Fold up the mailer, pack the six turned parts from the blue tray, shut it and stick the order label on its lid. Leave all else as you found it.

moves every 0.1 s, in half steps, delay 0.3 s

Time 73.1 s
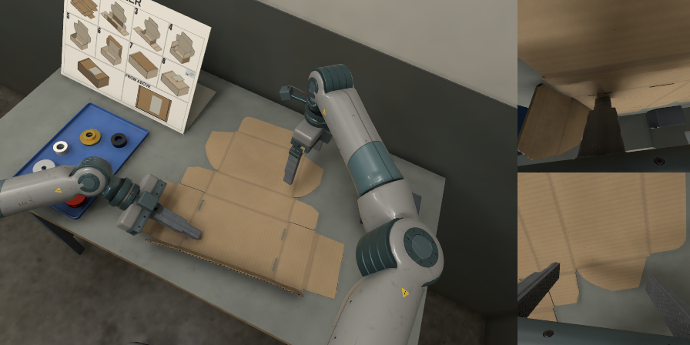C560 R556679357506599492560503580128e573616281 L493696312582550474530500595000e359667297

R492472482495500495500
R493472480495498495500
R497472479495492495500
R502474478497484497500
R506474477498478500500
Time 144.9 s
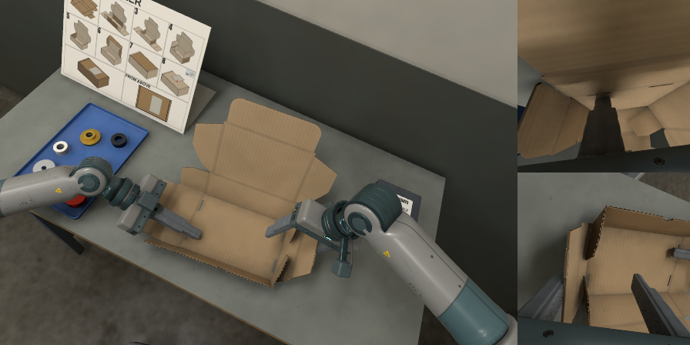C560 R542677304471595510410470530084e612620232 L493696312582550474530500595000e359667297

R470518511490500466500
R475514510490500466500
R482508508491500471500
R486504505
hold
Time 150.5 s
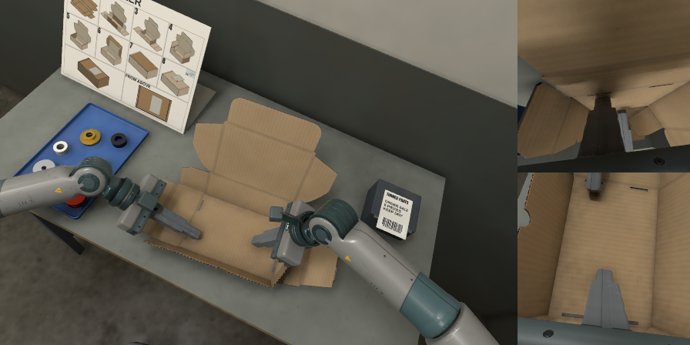C560 R528696309460590514532500595000e609628235 L493696312582550474530500595000e359667297

R498522500
R500526500498500500500
hold
hold
hold
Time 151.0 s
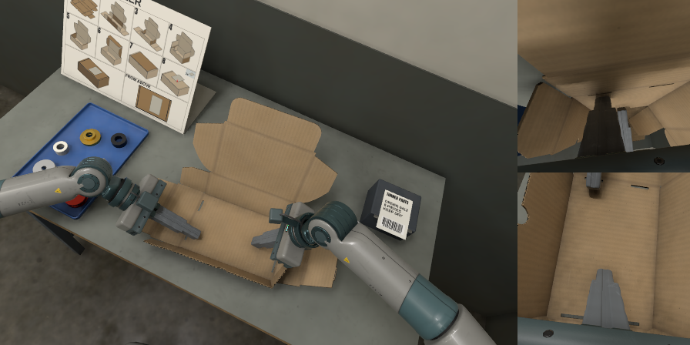C560 R528697309460590514532499595000e609629235 L493696311582550474530500595000e359667297

R498528500 L492518498501502513500
R498530500 L489500503502502517500
L482478512503502521500
L476458523505502522500
R498528500 L462450536507502520500
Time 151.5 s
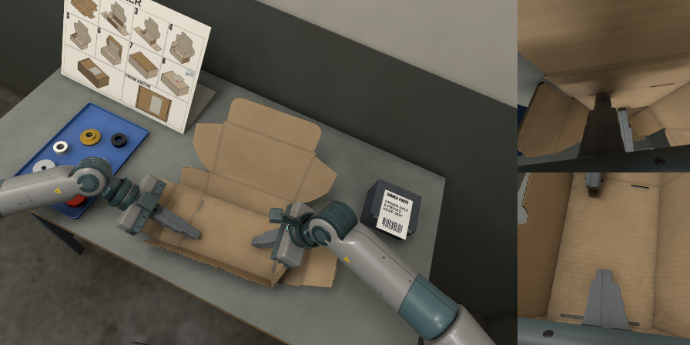C560 R528697309459590514532500595000e609629235 L492696311581553473531501595000e359666298

R498526500 L447460546507502520500
L433474561507500520500
L424482573507500520500
L419484583507500520500
L423486586507500520500
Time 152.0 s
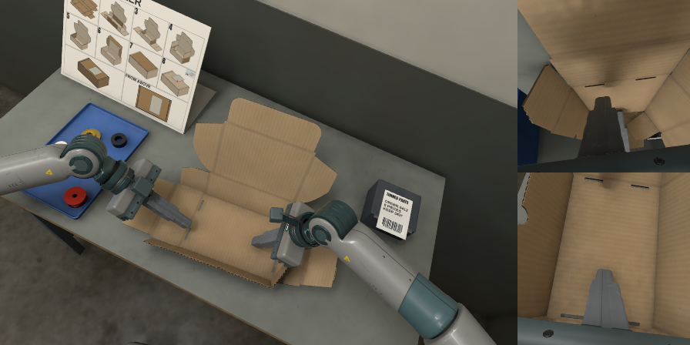C560 R528697309459590514532500595000e609629235 L484689318572564475531501595000e357655304

L435488587507502520500
L451492589507502520500
L474500593505500520500
L496508596506500518500
L510512606506500518500
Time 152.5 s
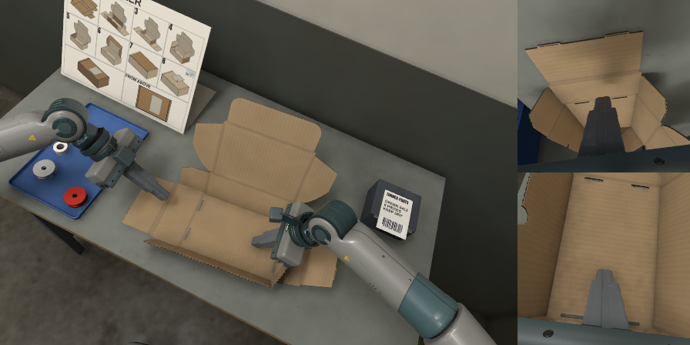C560 R528697309459590514532500595000e609629235 L470686335563575478532501595000e355646308

L518514610506500516500
L518516600506500516500
L521520580506500516500
L533528548
L551534519
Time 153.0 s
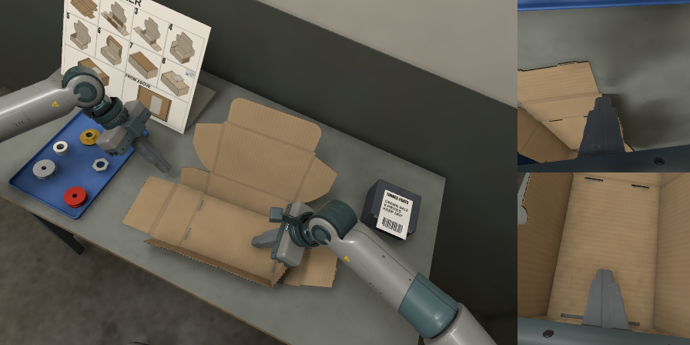C560 R528697309459590513532500595000e609629235 L471688355554582480532502595000e369640315

L562536499
L564532492
L548524491
hold
hold
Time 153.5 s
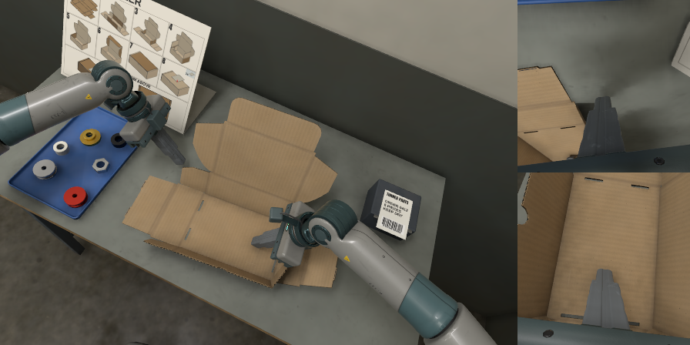C560 R528697309459590514532500595000e609629235 L480694360550585481532502595000e382640318

hold
hold
hold
L500500500
L501502502
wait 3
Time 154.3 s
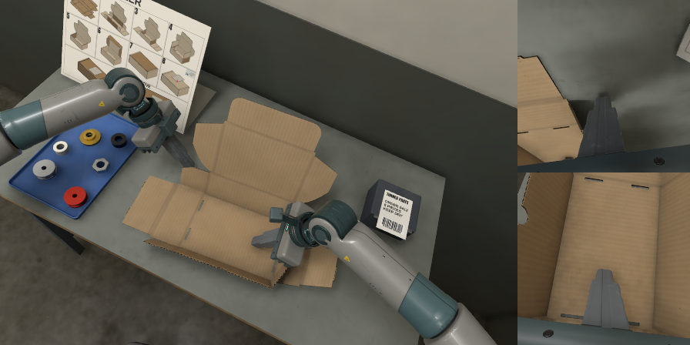C560 R528697309459590514532500595000e609629235 L484696359550585482532501595000e385640318

hold
L498490491500500498500
L495482480501500496500
L493484463
L494492449
L497502437
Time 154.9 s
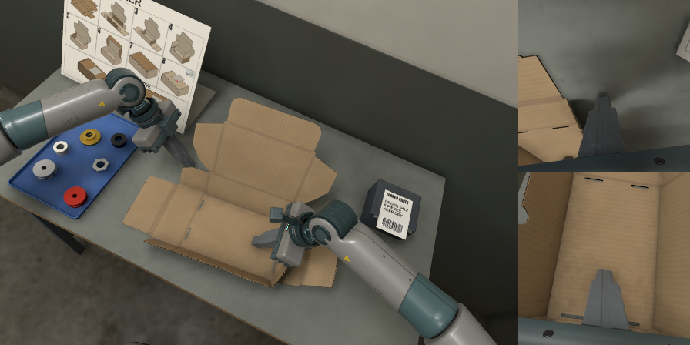C560 R528697309459590514532500595000e609629235 L484695358550585482532501595000e383640318

L499506432500498500500
L497506429500492502500
L495504429499484506500
L497502431498476510500
L501504432498470514500
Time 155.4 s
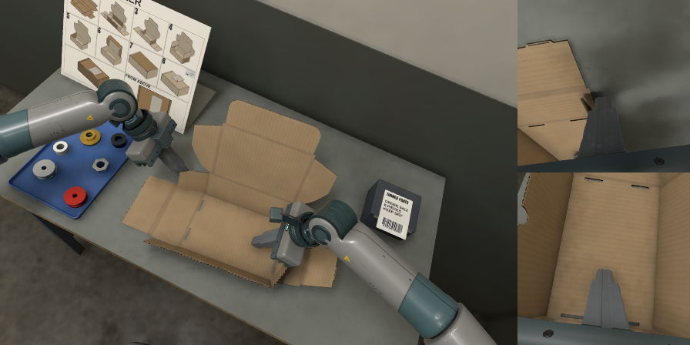C560 R528697309459590514532500595000e609629235 L483694347551584484530500595000e375643316

L513500439498468514500
L527494449500466516500e524482510
L542490457500466516500
L553488462498464516500
L559488472497466514500
